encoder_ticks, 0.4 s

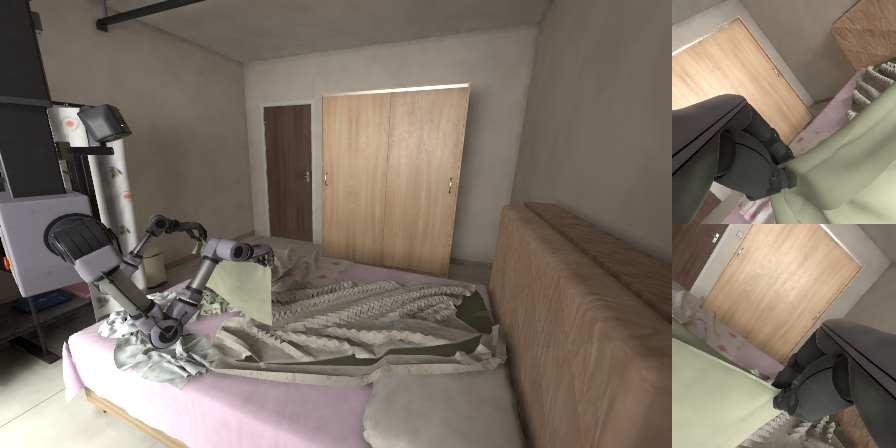R joints 17 7 123 15 -74 -4, 581 -259 917, 47 9 -88, 86 17 48, 0, tips 11 41 124, 21 50 125, 5 52 126, -11 47 122, -28 48 109. L joints 17 9 123 22 -74 -7, 579 246 918, 46 -14 -88, -84 26 -48, 0, tips 12 -39 125, 21 -51 126, 5 -54 128, -11 -47 122, -28 -48 109. Torso joints 322. Base. Camera -113 -1165 1380, 77 59 -25, 61 -79 1
2244,2128,3443,2223,1206,2006,0,11,41,124,21,50,125,5,52,126,-11,47,122,-28,48,109,2246,2150,3445,2303,1201,1974,0,12,-39,125,21,-51,126,5,-54,128,-11,-47,122,-28,-48,109,322,0,0,2048

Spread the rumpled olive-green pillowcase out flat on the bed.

2242,2129,3445,2224,1205,2007,0,20,76,106,19,30,116,5,42,120,-11,48,122,-28,49,109,2245,2150,3447,2303,1200,1974,1,19,-75,106,19,-29,115,5,-40,120,-11,-48,122,-29,-48,109,322,79,-27,2054
